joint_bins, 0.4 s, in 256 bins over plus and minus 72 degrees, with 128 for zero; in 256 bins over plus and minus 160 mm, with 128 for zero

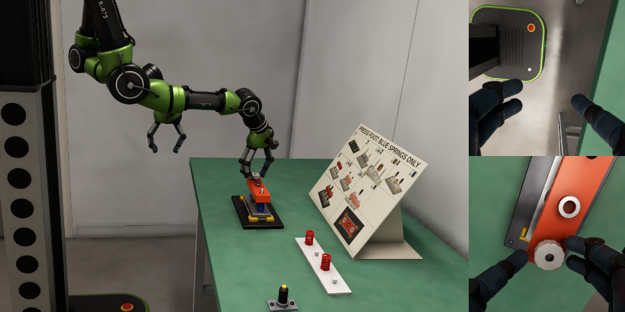R joints -12 10 76 11 -51 161, 569 -98 911, -5 -3 -100, -89 -46 5, 37, tips 0 -28 145, 12 26 146, -12 27 147. L joints -50 -24 116 -30 -69 -125, 289 46 947, -5 0 -100, 100 0 -5, 49, tips 0 34 145, 12 -33 147, -12 -33 147. Torso joints 816. Base. Camera 269 -1329 1366, 17 94 -30, 98 -16 7

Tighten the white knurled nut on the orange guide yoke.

135 136 117 165 96 46 76 128 128 128 128 128 128 128 128 128 128 128 128 128 128 128 100 128 128 128 128 128 128 128 128 128 128 128 128 128
